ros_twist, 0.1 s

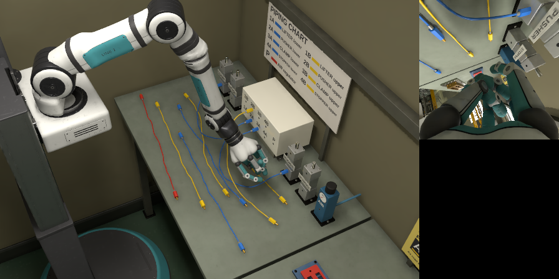R 579 -335 136, 33 -63 -70, 33 -62 72, 23, tips 0 32 90, 16 -5 147, -3 -11 124, 8 -14 107, -16 -5 147. Base. Camera -77 -1137 1398, 34 60 -73, 87 -49 0

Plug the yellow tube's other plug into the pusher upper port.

twist: {linear: {x: -0.048, y: -0.172, z: -0.109}, angular: {x: -0.01, y: 0.00, z: -0.53}}
gripper: {position: 0.030}
thumb: {thumb_x: 0.000, thumb_y: 0.000, thumb_z: 0.000}
index: {index_x: 0.000, index_y: 0.000, index_z: 0.000}
middle: {middle_x: 0.000, middle_y: 0.000, middle_z: 0.000}
ring: {ring_x: 0.000, ring_y: 0.000, ring_z: 0.000}
little: {little_x: 0.000, little_y: 0.000, little_z: 0.000}
cmd_vel: {linear: {x: 0.000, y: 0.000}, angular: {z: 0.00}}
